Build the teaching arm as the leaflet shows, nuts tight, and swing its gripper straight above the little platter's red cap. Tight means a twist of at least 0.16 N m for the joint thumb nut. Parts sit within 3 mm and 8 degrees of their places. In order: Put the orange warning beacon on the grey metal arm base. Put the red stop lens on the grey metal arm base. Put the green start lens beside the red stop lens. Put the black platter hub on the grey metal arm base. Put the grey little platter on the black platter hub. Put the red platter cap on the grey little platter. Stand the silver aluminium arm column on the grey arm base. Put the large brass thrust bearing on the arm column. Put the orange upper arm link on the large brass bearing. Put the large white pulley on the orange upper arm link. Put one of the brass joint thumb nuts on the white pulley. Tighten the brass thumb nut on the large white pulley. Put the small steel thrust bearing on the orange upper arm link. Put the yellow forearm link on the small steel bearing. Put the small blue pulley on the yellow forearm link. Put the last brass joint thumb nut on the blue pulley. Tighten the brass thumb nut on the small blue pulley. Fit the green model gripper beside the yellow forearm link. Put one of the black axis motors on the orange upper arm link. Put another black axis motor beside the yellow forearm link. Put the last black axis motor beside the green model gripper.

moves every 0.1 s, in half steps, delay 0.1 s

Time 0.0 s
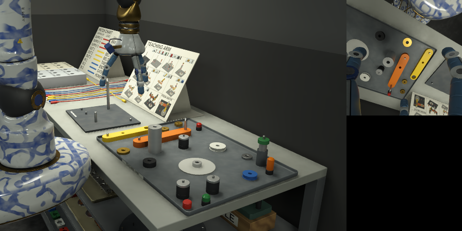C519 R469566522500600500451500587142t500418647i571541647m429541647e412480470

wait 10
R500494500
R500480500e500482500
R500464500e500464500
R500454500e500456500
R500452500e498458499
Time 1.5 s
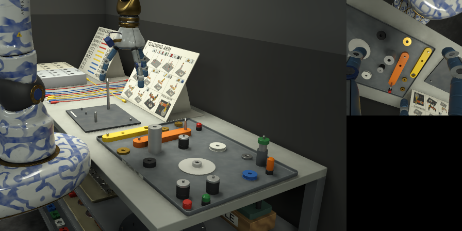C519 R469560522500600500451500587142t500418647i571541647m429541647e412476469

R500456500e500460500
R500470500e501460503
R501488498e503476504
hold
hold
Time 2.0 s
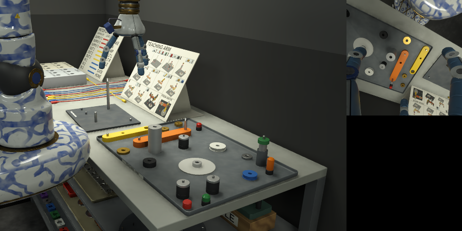C519 R469553522499600500451500587142t500418647i571541647m429541647e412466470

hold
hold
R507502499t500503500i497499500m503499500
R516506495t500509500i493496500m507496500
R527512492500502500500t500512500i490494500m510494500
R536516488501504498500t500510500i491494500m509494500
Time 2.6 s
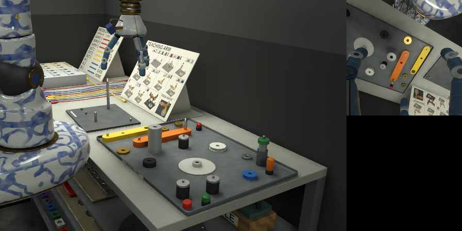C519 R471553521499600500451500587139t500422647i567539647m433539647e412466471

R549522486501506498500t500507500i491495500m509495500
R557526483501506498500t500506500i491495500m509495500
R562528482498508499500t500505500i491495500m509495500
R562528482499508497500t500506500i491495500m509495500
R560528482499508497500t500507500i491495500m509495500
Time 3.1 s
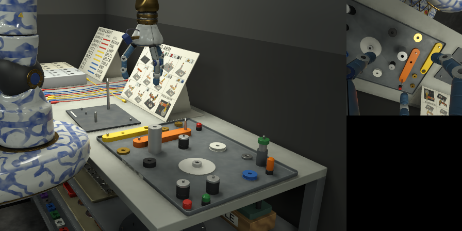C519 R483559518500600501455499589110t500435647i554531647m446531647e418467480

R562528482499508497500t500508500i491494500m509494500
R562528482501508498500t500508500i490494499m510494499
R562528482502508496500t500508500i490494495m510494495
R561528481502508496500t500508499i489494490m511494490
R560528482499508497500t500508499i489494487m511494487
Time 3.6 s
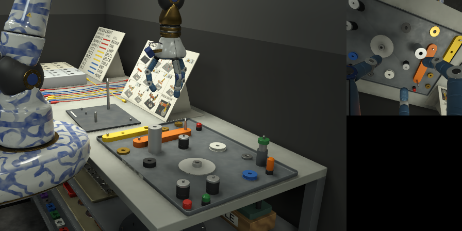C519 R499567513500600500462500592081t500446647i540523646m460523646e429471491

R561528483499508497500t500510495i490495491m510495491
R562528482501506498500t500511491i491495495m509495495
R561528481502506496500t500512488i497498499m503498499
R560526482500508496500t500512490i496498499m504498499
R560526482499508497500t500509495
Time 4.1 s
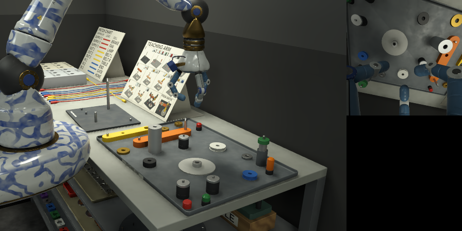C519 R516575508501600500468500595046t500462640i524514633m476514633e443479498

R562528482501508498500t500507499
R562530482502508496500t500497503i497498498m503498498e551538512
R560528482502508496500t500502499i488493493m512493493
R560526482499508497500t500498499i500500501m500500501
R561528481499508497500t500504498i502501502m498501502
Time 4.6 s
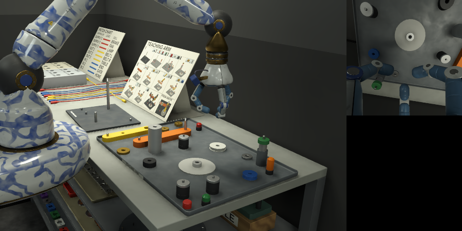C519 R534583502503600501476500597031t500471634i518511630m482511630e457489501

R562528482501508498500i506503504m494503504
R560526482502508496500t500503500
R561528483502506496500
R561530483501506498500
R560530482501508498500
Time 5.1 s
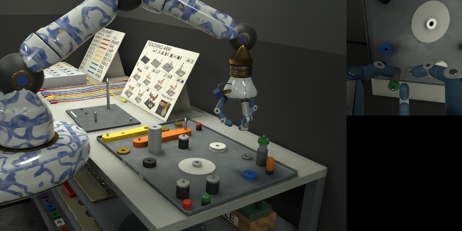C519 R551591497504600501483500598032t500475633i520512633m479512633e472502499

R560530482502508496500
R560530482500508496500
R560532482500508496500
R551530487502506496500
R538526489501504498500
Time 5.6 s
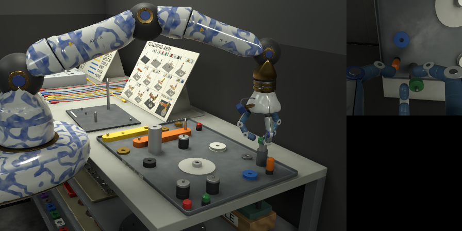C519 R567599492505600500490500599032t500476633i521512633m479512633e484521493

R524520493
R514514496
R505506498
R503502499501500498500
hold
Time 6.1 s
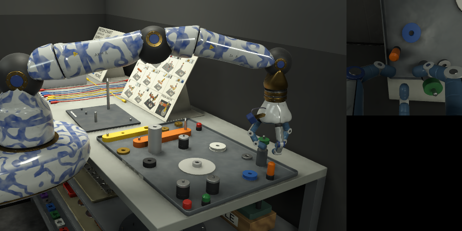C519 R573604491505600500492500600032t500476633i521512633m479512633e489532488

hold
R498498495
R497494489500506500500
R496492482501532503500
R496490475503560504500
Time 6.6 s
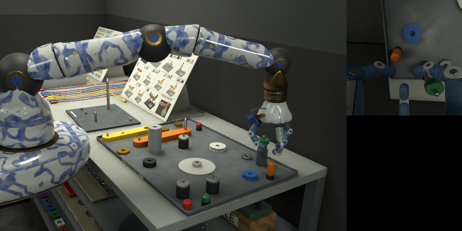C519 R573604489506600501493500600032t500476633i521512633m479512633e489531488

R496496470504572505500
R495500472504568505500
R498506483501540503500
R499510493
R498506499500502500500
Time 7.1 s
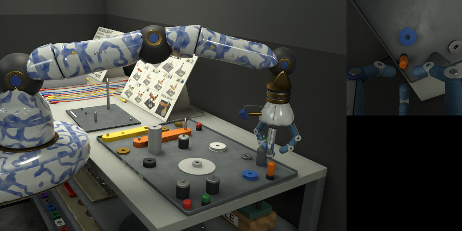C519 R572603483503600501545498589032t500476633i521512633m479512633e490532485

hold
hold
hold
R502512501
R502526501
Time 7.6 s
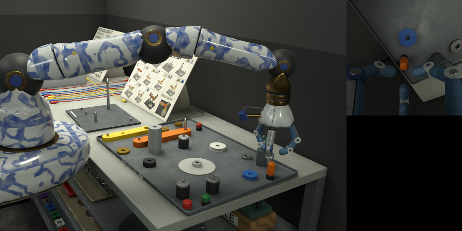C519 R572604483503600501546498589032t500476633i521512633m479512633e490532485

R500542500
R500554500
R500550500
R500536500
R500524500
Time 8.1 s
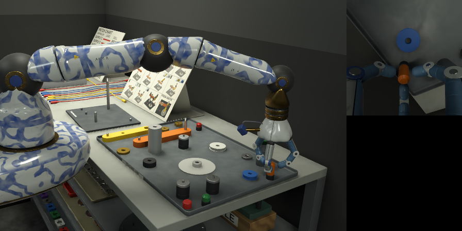C519 R572614483503600501546498589032t500476633i521512633m479512633e491537485

R500516500t500504500i497498500m503498500
R500510500t500509500i492496500m508496500
R500506500t500512500i489494500m511494500
R500504500t500501499i497498498m503498498
Rt500504496i492495493m508495493
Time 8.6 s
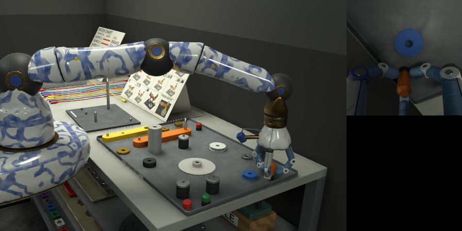C519 R572619483503600501546498589021t500482633i516509633m484509633e491539485

Rt500510492i485491487m514492487
Rt500513491i483490486m517491486
R500496500
R500484500
R497468501e498484508
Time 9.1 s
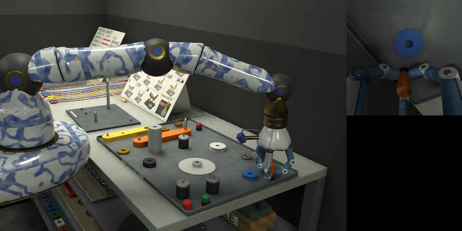C519 R572620483503600501546498589016t500484631i514508632m486508632e491540485

R491448509502498501500e491466516
R481434519500494500500
R458430539499492502500
R434438562499490502500
R419458577499490502500
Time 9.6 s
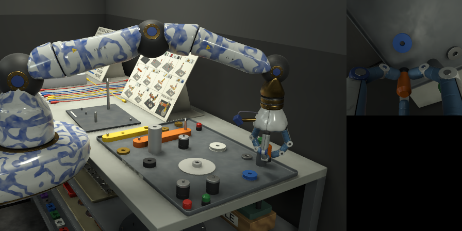C519 R568606487503600501543498590016t500484631i514508632m486508632e487526492

R412478582499490502500
R411492584499490502500
R409498587499488502500e433446557
R410500585499488502500e435458553
R409502587499490502500
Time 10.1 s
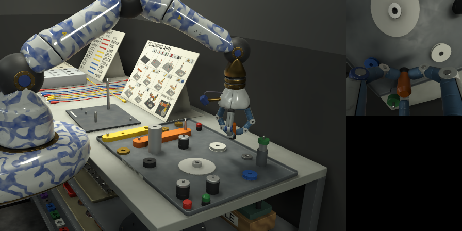C519 R545600509503600501533498594016t500484631i514508632m486508632e469504508

R410500585499490502500
R410500585501490503500
R410502585501490503500
R411502584499490502500e442482532
R413500585499488502500e439486533
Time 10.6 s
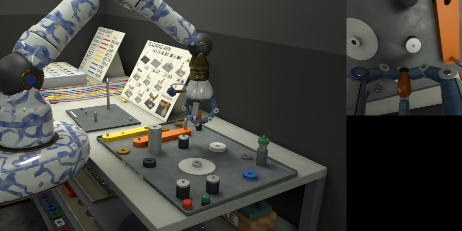C519 R521601533503600502524498597016t500484631i514508632m486508632e452495518

R410500585499488502500
R410500585499490502500
R410500585499490502500
R413502585502490501500
R413502585502488501500
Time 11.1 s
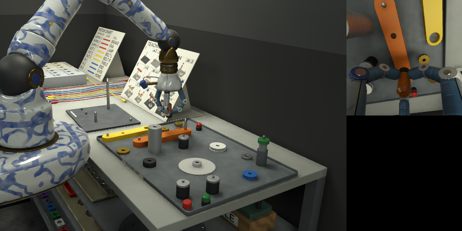C519 R497601556502600501514499599016t500484631i514508632m486508632e436491525

R412502582500488500500e449506527
R410502585500490500500e447512530
R411510584502490501500m516490487e454516530
R415518581501490503500
R431528565499492502500
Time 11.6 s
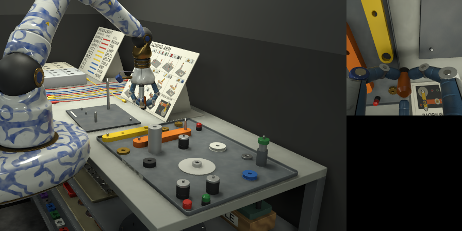C519 R475602577502600501505499600016t500484631i514508632m486508632e422494533

R449538547500492500500
R470538529
R488528514
R496516503
hold
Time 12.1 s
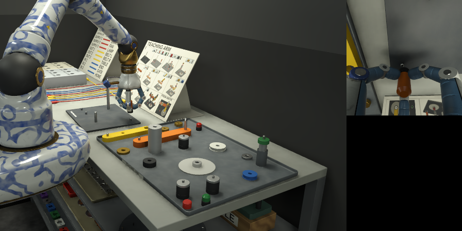C519 R461611591502600501499499600016t500484631i514508632m486508632e418500539

R501498498502500501500
R500498500
R500500500
R501504498
R502508496
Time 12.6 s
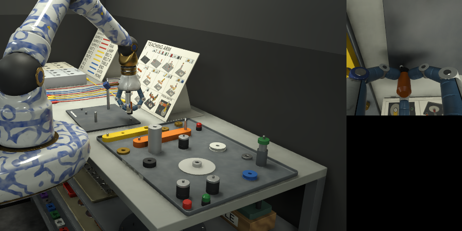C519 R461611591501600502499499600016t500484631i514508632m486508632e418500539

R503510495497500501500
R503510495
R502510496499500502500
R501510498499500502500
R501510498
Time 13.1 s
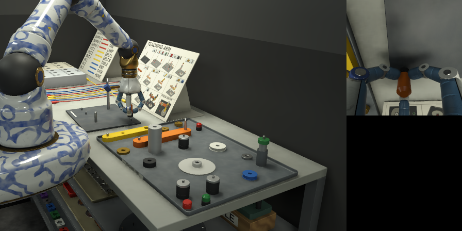C519 R461614590501600500499500600016t500484631i514508632m486508632e419502540

R500512500
R500512500
R500510500
R500512500
R500510500
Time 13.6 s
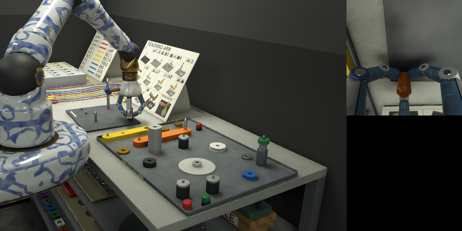C519 R462617590500600500499500600016t500484631i514508632m486508632e420504541

R500510500
R498514499
R498518499
R498518499
Rm517490487
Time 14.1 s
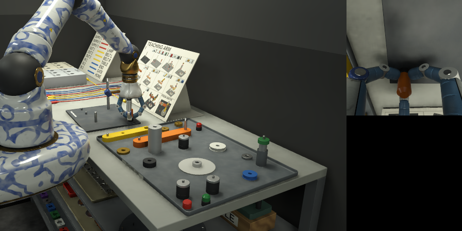C519 R462619590500600500499500600016t500484631i514508631m486508631e421504542

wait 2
R498510499
R498504499t500510495i486492491m514492491
R498500499t500503498i495497497m505497497
R498498499t500499500i500500499m500501500
Rt500498500i501501500m499501500
Rt500498500i502501500m498501500
Rt500497500i503501500m498501500
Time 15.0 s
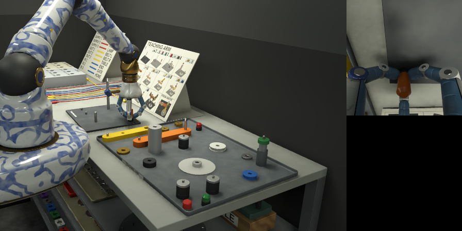C519 R462618590500600500499500600017t500483631i514508631m486508632e421504541

Rt500495500i505503500m495503500
Ri505503501m495503500
Rt500497501i504503501
R500498500t500498501
R500484500
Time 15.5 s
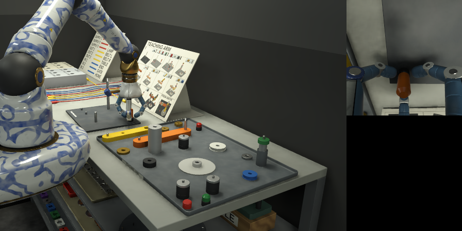C519 R461618590500600500499500600030t500477631i520511632m480511632e420504541

R502468501e489486492
R508448498
R521438495500498500500
R562452486500482500500
R604472477499464502500
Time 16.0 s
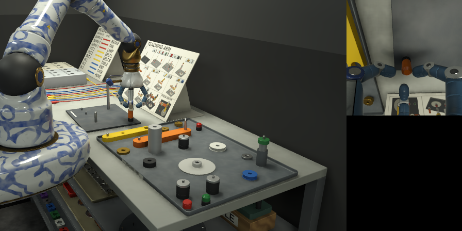C519 R465607589500600500497500600032t500476632i521512632m479512632e419499538

R624488472499454502500
R627494471500454500500
R624496472500454500500e580534491
R624498472500454500500
R624502472501454498500
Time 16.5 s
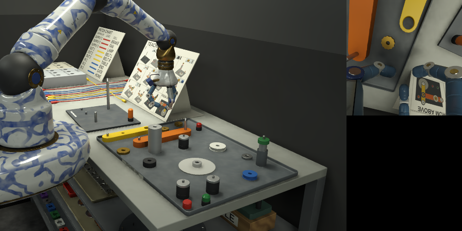C519 R498604581499600499456500590032t500476632i521512632m479512632e441504535

R623504471501454498500
R605510475503462499500
R583518481503470499500
R551524489501482498500
R526524494501492498500
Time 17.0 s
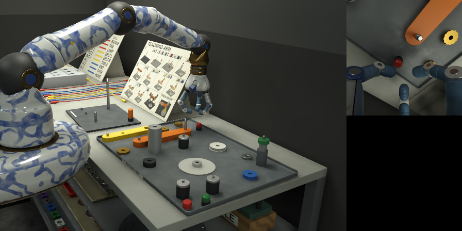C519 R524606575499600500429499570032t500476632i521512632m479512632e462519530

R510514499
hold
hold
hold
R498514499
R498528499
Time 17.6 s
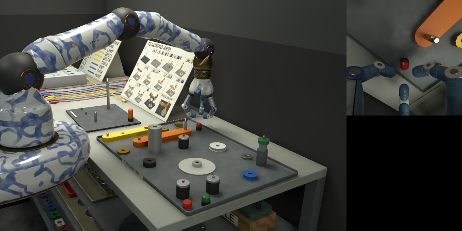C519 R528609574499600500426499568032t500476632i521512632m479512632e465523529

R498536499
R498536499
R500528500
R500520500t500504500i498499500m502499500
R500512500t500509500i493496500m507497500
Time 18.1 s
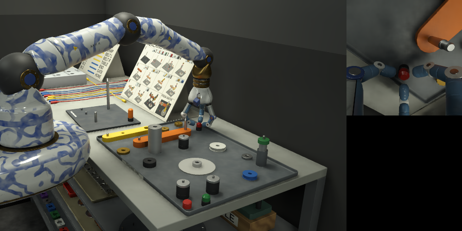C519 R527617574499600500426499568032t500476632i521512632m479512632e465527530

R500506500t500512500i490494500m510495500
Rt500507500i493496500m507496500
Rt500501498i496497497m504497497
Rt500506494i489494491m510494491
Rt500511491i483491485m516491486
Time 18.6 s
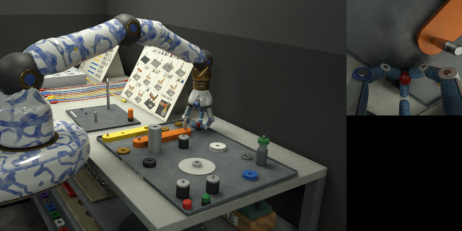C519 R527620574499600500426499568017t500485633i515508633m486508633e466528530

R500496500t500510493i485492488m514493489
R500484500t500508495i488494491m511494492
R497468501498502499500
R482450504498506499500
R464440508500510500500e464446508
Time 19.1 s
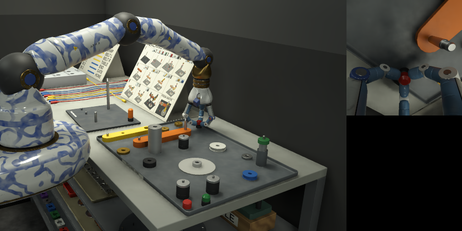C519 R527616574500600500427500568016t500484632i514508632m486508632e465526530

R434440517500516500500t500508494i488493490m512493491
R403452527499522502500t500510493i486492488m514492489
R387468532499524502500t500511492i484491487m516492488
R381482531499524502500t500512492i483490486m517491487
R378490532499524502500
